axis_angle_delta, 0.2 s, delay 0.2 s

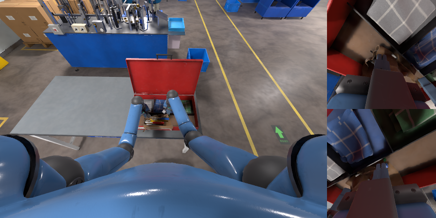R 562 -46 876, 0 6 -100, -38 -92 -5, 3. L 535 147 868, 6 -10 -99, 51 -85 12, 2. Base. Head 0 58. Camera 99 0 1671, 53 0 -85, 0 -100 0

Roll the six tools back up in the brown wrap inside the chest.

right position: -1.2 0.2 1.2; rotation: 0.21 0.10 -0.97 13.9; gripper: 0.2
left position: -0.5 0.7 1.7; rotation: -0.26 0.24 0.94 11.1; gripper: 0.1
base: 0.0 0.0 0.0
